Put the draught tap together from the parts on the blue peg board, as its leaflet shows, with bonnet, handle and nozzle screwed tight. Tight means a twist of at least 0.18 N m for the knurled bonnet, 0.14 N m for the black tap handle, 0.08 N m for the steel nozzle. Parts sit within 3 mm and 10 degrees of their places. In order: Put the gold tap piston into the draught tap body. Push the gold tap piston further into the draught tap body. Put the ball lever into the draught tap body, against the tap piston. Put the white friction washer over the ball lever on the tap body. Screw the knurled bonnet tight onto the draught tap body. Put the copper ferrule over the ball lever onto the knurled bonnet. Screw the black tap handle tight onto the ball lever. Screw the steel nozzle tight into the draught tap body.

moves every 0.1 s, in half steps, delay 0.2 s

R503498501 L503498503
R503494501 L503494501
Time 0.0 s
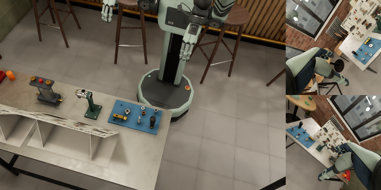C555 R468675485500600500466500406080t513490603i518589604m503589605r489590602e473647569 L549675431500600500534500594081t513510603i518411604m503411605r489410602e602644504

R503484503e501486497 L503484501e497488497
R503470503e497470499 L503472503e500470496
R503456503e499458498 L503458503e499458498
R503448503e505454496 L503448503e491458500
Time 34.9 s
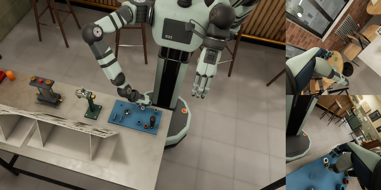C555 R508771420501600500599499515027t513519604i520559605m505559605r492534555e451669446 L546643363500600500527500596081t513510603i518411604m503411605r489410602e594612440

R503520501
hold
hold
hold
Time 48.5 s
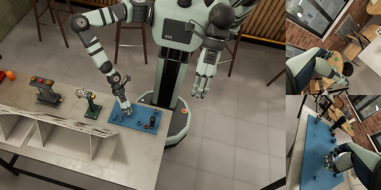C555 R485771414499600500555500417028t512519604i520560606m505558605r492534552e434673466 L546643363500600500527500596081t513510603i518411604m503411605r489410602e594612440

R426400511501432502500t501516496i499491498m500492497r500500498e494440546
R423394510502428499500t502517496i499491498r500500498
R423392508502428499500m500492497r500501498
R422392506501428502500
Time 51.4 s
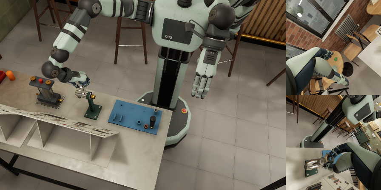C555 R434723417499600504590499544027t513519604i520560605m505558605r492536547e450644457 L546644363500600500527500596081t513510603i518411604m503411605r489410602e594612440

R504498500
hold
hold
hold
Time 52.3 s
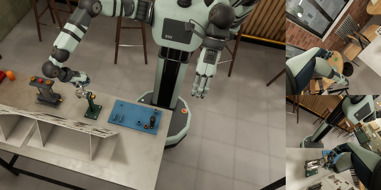C555 R434723417498600504590500544027t513519604i520560605m505558605r492536547e450643457 L546643364500600500527500596081t513510603i518411604m503411605r489410602e594612440

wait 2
R504500500
R504504500
R505508502
R503508503
R502508504
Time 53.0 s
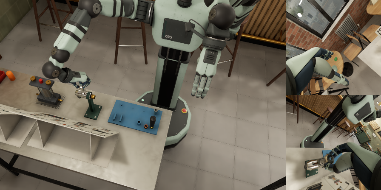C555 R434724417498600504590500544027t513519604i520560605m505558605r492536547e450644457 L546643364500600500527500596081t513510603i518411604m503411605r489410602e594612440

R502510504
R503510503
R505508502
R504508500
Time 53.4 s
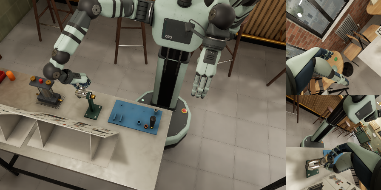C555 R434726417498600504590500544027t513519604i520560605m505558605r492536547e450645457 L546643364500600500527500596081t513510603i518411604m503411605r489410602e594612440

R503510501
R503510503
R503508503
R503508503
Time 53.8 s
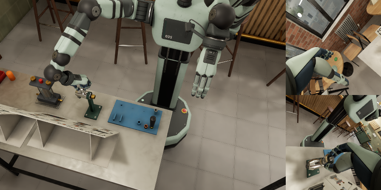C555 R434729417498600504590500544027t513519604i520560605m505558605r492536547e450646456 L546643364500600500527500596081t513510603i518411604m503411605r489410602e594612440

R503508503
R503508503
R502508504
R503508501
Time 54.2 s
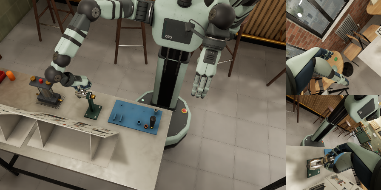C555 R434731417498600504590500544027t513518604i520560605m505558605r492536547e449647456 L546643364500600500527500596081t513510603i518411604m503411605r489410602e594612440

R503508501
R503508503
R503508503
R503508503
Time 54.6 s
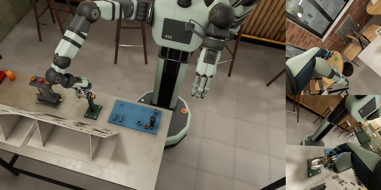C555 R434733417498600504590500544027t513518604i520560605m505558605r492536547e449649455 L546643364500600500527500596081t513510603i518411604m503411605r489410602e594612440

R503506503
R503498503i499491498m500493499
hold
hold
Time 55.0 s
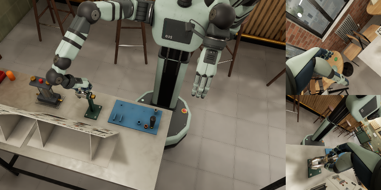C555 R434734417498600504590500544027t512518604i520559605m505557605r492536547e449650455 L546643364500600500527500596081t513510603i518411604m503411605r489410602e594612440

hold
R502498504
hold
R502498504500504500500
R502500504500526500500
R501500502498554501500
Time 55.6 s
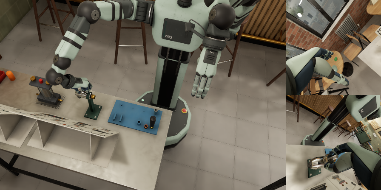C555 R434734417498600504590500544027t512518604i520559605m505558606r492536547e449650455 L546643363500600500527500596081t513510603i518411604m503411605r489410602e594612440

R501500502498580501500
R499500503500598500500
R499500503500606500500
R499500503500608500500
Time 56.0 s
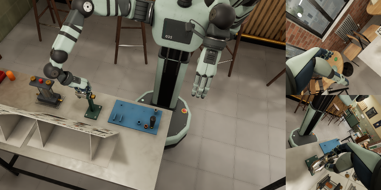C555 R434734417500600504600500500027t512518604i520559605m505558606r492536547e441650464 L546643364500600500527500596081t513510603i518411604m503411605r489410602e594612440

R499500503500610500500
R499500503500610500500
R499500503500608500500
R500500504500606500500t504517496m500492497
